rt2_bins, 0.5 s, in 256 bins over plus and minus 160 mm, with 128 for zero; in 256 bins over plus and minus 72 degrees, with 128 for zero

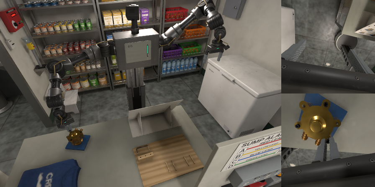R 432 -625 132, 0 0 -100, 32 -95 0, 9. L 371 517 482, 0 0 -100, 0 -100 0, 110. Base. Camera 1246 -256 1023, -76 18 -63, 25 97 -4

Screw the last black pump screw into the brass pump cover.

0 128 128 121 128 128 128 255 128 128 128 128 128 128 0 128 128 128
